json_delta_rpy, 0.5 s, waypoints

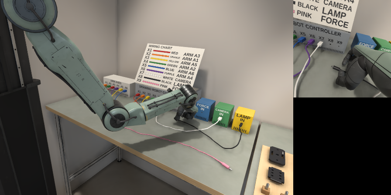R 468 522 18, -32 19 -93, 51 86 0, 11, tips 23 35 128, 23 78 130, 8 53 89, -14 48 79. Base. Camera 514 -430 493, -24 90 -36, 96 27 4

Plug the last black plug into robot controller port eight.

{"arm": {"position": {"x": -12.4, "y": 7.0, "z": -20.4}, "rotation": {"roll": 0.1, "pitch": 0.0, "yaw": 0.0}, "thumb": {"thumb_x": -0.1, "thumb_y": 0.2, "thumb_z": -0.2}, "index": {"index_x": 0.0, "index_y": -0.1, "index_z": 1.0}, "middle": {"middle_x": 0.0, "middle_y": 0.0, "middle_z": 0.9}, "ring": {"ring_x": 0.0, "ring_y": 0.0, "ring_z": 0.4}}}
